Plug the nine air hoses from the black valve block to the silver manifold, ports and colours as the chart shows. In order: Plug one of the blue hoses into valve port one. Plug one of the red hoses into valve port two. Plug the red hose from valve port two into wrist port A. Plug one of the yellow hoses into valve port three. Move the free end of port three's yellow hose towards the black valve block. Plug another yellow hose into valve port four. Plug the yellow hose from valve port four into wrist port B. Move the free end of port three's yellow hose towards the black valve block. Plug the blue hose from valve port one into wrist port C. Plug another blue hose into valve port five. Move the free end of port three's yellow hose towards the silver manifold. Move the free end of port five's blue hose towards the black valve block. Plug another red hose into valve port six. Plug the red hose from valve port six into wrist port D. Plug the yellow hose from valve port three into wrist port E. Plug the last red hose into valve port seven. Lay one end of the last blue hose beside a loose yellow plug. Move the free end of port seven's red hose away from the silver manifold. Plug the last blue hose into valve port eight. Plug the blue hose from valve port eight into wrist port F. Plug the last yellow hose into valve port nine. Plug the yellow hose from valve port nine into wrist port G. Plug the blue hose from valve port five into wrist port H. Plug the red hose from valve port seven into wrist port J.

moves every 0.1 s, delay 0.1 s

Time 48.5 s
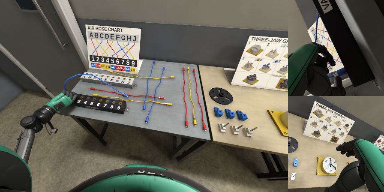C551 R631515289500600501557500582096t515488623i521606624m504606625r487607622l472604602e622515199 L389620350462521590408502461015t517474606i517433607m506456569r490459562l478460556e416597222 E505548

L505484488m500501505r500500502l500500502
L504483489m500501503r500500502
L506483489499500500500
L515485493493499498500m500500501r500500502l500500502e473479483
L525489499488498495500r500501501e460470487
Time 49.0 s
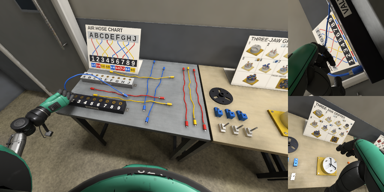C551 R631515289500600501557500582096t515488623i521606624m504606625r487607622l472604602e622515199 L393612345462525589408502460014t517474606i517433607m506457574r490459565l478461558e412592213 E505548

L534491502485497493500l501500501e468477497
L538491502484496492500e493498506
L540490502482494491500e513516514
L542489502480493490500e523524524
L546488503478491488500e526524534
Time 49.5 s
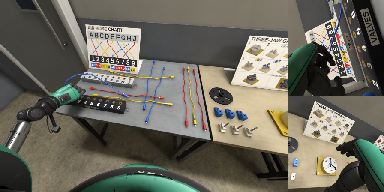C551 R631515289500600501557500582096t515488623i521606624m504606625r487607622l472604602e622515199 L412608345461554575412502453014t517474606i517433607m506456574r490460566l479461559e409592217 E505548

L551490503477490486500e525522542
L553492503477489485500e525518546
L554495502478488485500e526515548
L555496503479488485500e529511547
L557499502480488484500e533508544
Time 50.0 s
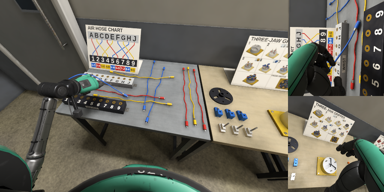C551 R631515289500600501557500582096t515488623i521606624m504606625r487607622l472604602e622515199 L442606346469588537424501435014t517474606i517433607m506456574r490460566l479461559e422601239 E505548

L558499502481488483500e532504540
L558499502482487482500e527500535
L558499503483486481500e516496532
L559500503484486480500e506493529
L559501502486485480500e506494524
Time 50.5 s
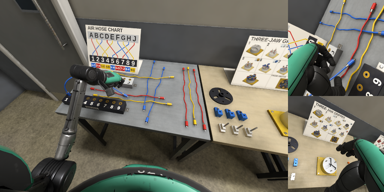C551 R631515290500600501557500582096t515488623i521606624m504606625r487607622l472604602e622515199 L469607346491599507440500420014t517474606i517433607m506456574r490460566l479461559e433600257 E505548

L560500502487484480500e505494521
L562500502489484480500e503493519
L561501502491484480500e504494515
L561504502492483481500e505495512
L559511501494482482500e505497509
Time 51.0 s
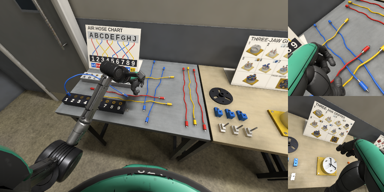C551 R631515290500600501557500582096t515488623i521606624m504606625r487607622l472604602e622515199 L504608346527596490468499405014t517474606i517433607m506456574r490460566l479461559e436597266 E505548

L555521502496482483500e504499504
L549531501498484486500e503500502
L539533501499489490500e502498504
L527528500500494495500e500497506
L513515500e499498504
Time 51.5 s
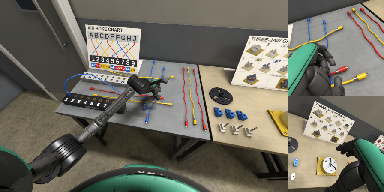C551 R631515289500600501557500582096t515488623i521606624m504606625r487607622l472604602e622515199 L524621347544589494487499401014t517474606i517433607m506456574r490460566l479461559e437596270 E505548

L503505500501499499500
hold
hold
L503516510
L506531519500499500500e505493513
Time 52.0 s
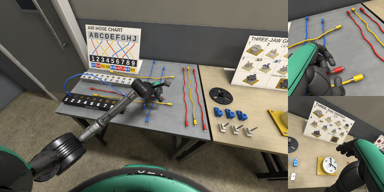C551 R631515289500600501557500582096t515488623i521606624m504606625r487607622l472604602e622515200 L526626349545589495488500401014t517474606i517433607m506456574r490460566l479461559e438596270 E505548

L506536520e505492514
L503530516e505495509
L502525508
L500518503
L500510499
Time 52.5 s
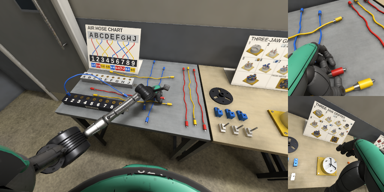C551 R631515289500600501557500582096t515488623i521606624m504606625r487607622l472604602e622515199 L527638355545589495488500401014t517474606i517433607m506456574r490460566l479461559e441594274 E505548

hold
hold
Ll500501501
hold
Lr500499501
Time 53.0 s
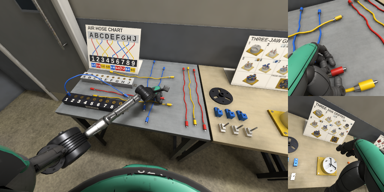C551 R631515289500600501557500582096t515488623i521606624m504606625r487607622l472604602e622515199 L527638355545589495488500401014t517473606i517433607m506456574r490460566l479461560e441594274 E505548

Lt500495500i500505500
hold
Li501505500
Li501505500
Li501505500
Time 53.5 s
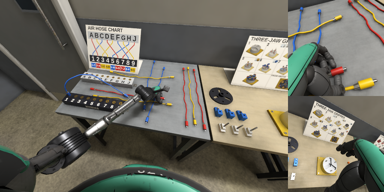C551 R631515289500600501557500582096t515488623i521606624m504606625r487607622l472604602e622515200 L527638355545589495488500401008t518470607i518438608m506457574r490459566l479461560e441594274 E505548

Lt499497500i500505500
Lt499496500i500505500
L500503500i499500500
Lt501492496i502508496m500500499r500500499l500499498
Lt502483491i504516490m500500497r500500497l501500497
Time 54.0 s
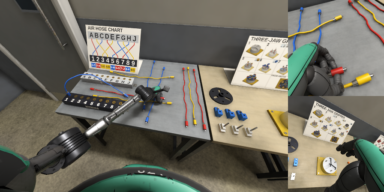C551 R631515289500600501557500582096t515488623i521606624m504606625r487607622l472604602e622515200 L527639355545589495489501401002t518467606i519443608m506456573r490459566l478461559e441594274 E505548

Lt503477485i505522484l501500497
Lm500500497r500500497l501499497
L503490499499501500500m500500497r500500497l501500497
L508468498499503501500t502477486i505522485m500500497l501500498
L520455496501507503500t502479487i505521486m500500497r500500497l500500498
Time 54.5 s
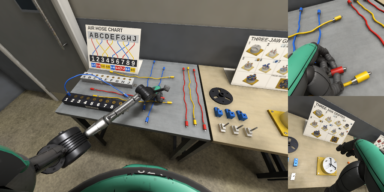C551 R631515289500600501557500582096t515488623i521606624m504606625r487607622l472604602e622515199 L529631354544590494486500401001t518466606i518443608m507456568r490460561l479461555e441593275 E505548

L534461493501513505500t502483490i504518489m500500497r500500497l500500498
L544474492502517507500t502483490m500500497l500500498
L546482493502518507500t501488493i503514492m500500497r500499497l500499498
L545486492503519507500t501489494i503512493m500500497l500499498e531478521
L543487492503519507500t501487492i503514491m500499498r500499498e529472524
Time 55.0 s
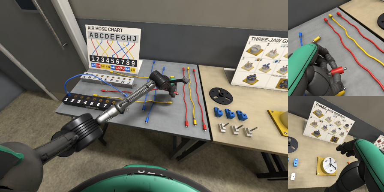C551 R631515289500600501557500582096t515488623i521606624m504606625r487607622l472604602e622515199 L550620350530594486457500410002t518467607i523443609m507456564r490459557l479460552e454585286 E505548

L541484491504519507500t502484491i502516490r500499498l500499499e526466525
L539480490504518507500t503482489i499517488m500499499e524463524
L534473488505519506500t503480487i502519486r499499499e521462522
L526468487505519506500t503478486i505521485r499499499l500499500e515462520
L517462486505519505500t502477485i505522484e507462519
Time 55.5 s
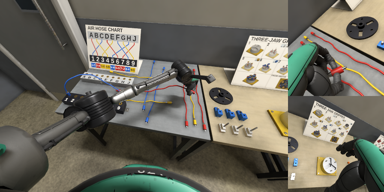C551 R631515289500600501557500582096t515488623i521606624m504606625r487607622l472604602e622515199 L567608345514598487431500428002t518466606i519443608m507455563r490457556l478458551e465567297 E505548

L508459486505518505500r500499500e501467516
L499458486506518505500
L494457487506519505500
L492457487506519504500
L492456487507519503500
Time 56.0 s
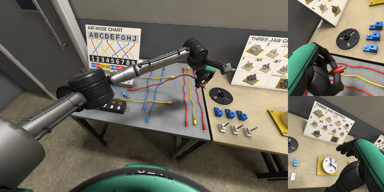C551 R631515289499600501557500582096t515488623i521606624m504606625r487607622l472604602e622515199 L565587338503600495411500454002t518466606i518443609m507455562r490457556l478458551e464554303 E505548

L491457487507519503500
L491457487507519503500
L491457486507519503500
L491457487507519502500
L489458487507519502500
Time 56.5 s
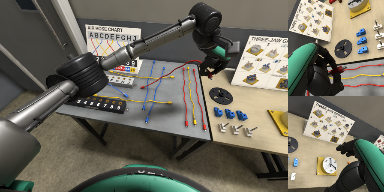C551 R631515289499600501557500582096t515488623i521606624m504606625r487607622l472604602e622515199 L561568333499600506402500482002t518466606i518443609m507455562r490457556l478458551e461545306 E505548

L487458487507519501500
L481460487508519500500
L473462486507519500500e480486505
L462469487507518500500
L452477489506517499500
